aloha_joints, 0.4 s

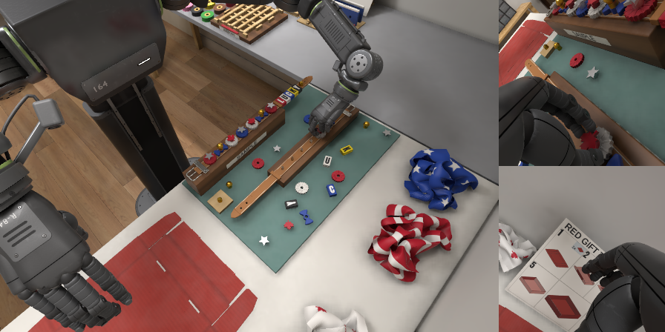R joints 129 48 -109 96 89 -72 48, 572 -220 400, 0 0 -100, 100 0 0, 81, tips 13 -10 103, 18 89 104, 3 89 105, -11 90 102, -24 88 86. L joints 58 65 -73 81 117 -77 -97, 454 341 63, 0 0 -100, 21 98 0, 18, tips 13 -23 105, 20 -52 106, 6 -54 106, -8 -35 48, -18 -34 44. Torso joints 736. Base. Camera 772 -135 723, -46 31 -83, 67 74 -9
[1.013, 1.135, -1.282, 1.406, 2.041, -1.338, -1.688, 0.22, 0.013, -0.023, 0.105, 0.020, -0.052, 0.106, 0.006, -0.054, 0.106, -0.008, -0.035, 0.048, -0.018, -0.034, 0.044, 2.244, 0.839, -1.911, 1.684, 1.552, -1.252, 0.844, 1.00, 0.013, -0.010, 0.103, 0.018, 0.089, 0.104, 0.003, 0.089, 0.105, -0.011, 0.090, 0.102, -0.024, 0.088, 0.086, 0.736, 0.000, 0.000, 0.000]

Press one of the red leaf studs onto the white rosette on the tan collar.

[1.017, 1.138, -1.279, 1.411, 2.042, -1.342, -1.684, 0.02, 0.012, -0.027, 0.104, 0.020, -0.050, 0.105, 0.006, -0.050, 0.104, -0.008, -0.034, 0.052, -0.018, -0.033, 0.047, 2.244, 0.840, -1.911, 1.686, 1.551, -1.252, 0.845, 1.00, 0.013, -0.010, 0.103, 0.018, 0.089, 0.104, 0.003, 0.089, 0.105, -0.011, 0.090, 0.102, -0.024, 0.088, 0.086, 0.736, 0.000, 0.000, 0.000]
